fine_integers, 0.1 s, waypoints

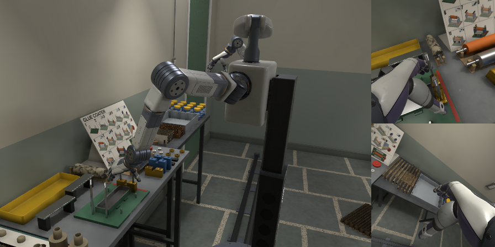R 340 -422 436, 0 0 -100, 100 0 0, 96, tips 15 -12 123, 21 106 124, 4 106 125, -13 107 122, -28 104 102. L 447 428 78, 6 -42 -90, -99 -10 -3, 96, tips 15 11 123, 21 -104 124, 4 -105 125, -12 -105 122, -28 -103 103. Base. Camera -241 1412 701, 37 -88 -30, -91 -40 4
34010,-42236,43641,22216,22208,-5,9600,1497,-1197,12309,2111,10566,12423,395,10619,12530,-1254,10669,12162,-2815,10436,10222,44713,42767,7816,20861,-19012,4930,9600,1484,1066,12339,2122,-10386,12439,397,-10459,12509,-1246,-10462,12196,-2841,-10329,10285,0,0,0

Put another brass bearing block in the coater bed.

33993,-42205,43633,22217,22210,-8,9600,1493,-1192,12310,2112,10562,12425,393,10616,12531,-1256,10666,12164,-2815,10434,10224,44722,43060,11565,20758,-18970,4927,9600,1476,1110,12351,2130,-10404,12434,391,-10467,12499,-1237,-10400,12185,-2809,-10296,10290,-4,72,4
